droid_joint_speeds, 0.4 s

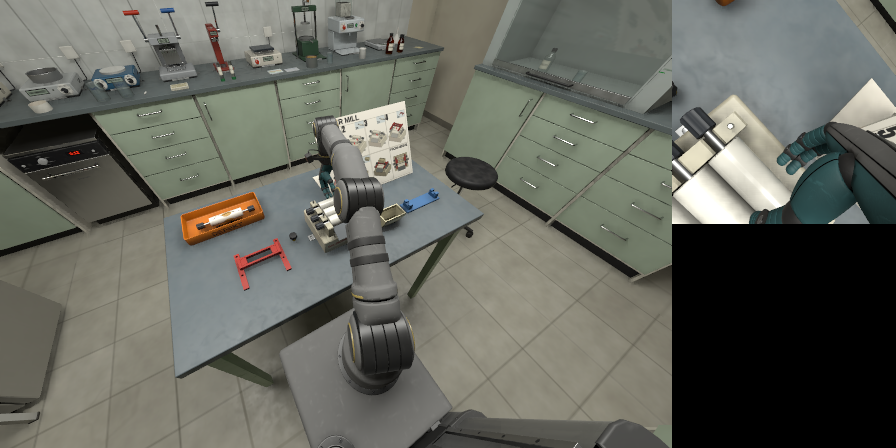R joints 22 52 11 45 -10 90 -15, 520 -148 115, -70 1 -72, 72 1 -70, 49, tips 12 9 104, 17 70 105, 3 70 105. Torso joints 514. Base. Head -29 50. Camera 8 120 642, 56 -32 -76, -49 -87 0

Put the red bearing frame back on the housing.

[-0.10, -0.95, 0.14, 1.22, 0.16, -0.80, 0.35, 0.39, 0.000, 0.000, 0.000, 0.000, 0.000, 0.000, 0.000, 0.000, 0.000, 0.000, 0.000, 0.000, 0.000, 0.00, 0.00]
